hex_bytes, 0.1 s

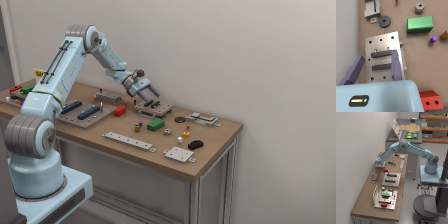R -87 674 1515, 70 57 -43, -52 0 -86, 66. Base. Camera 743, 0 43 90, 100 0 0

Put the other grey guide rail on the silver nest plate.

7EC7F881C800800800165800800800
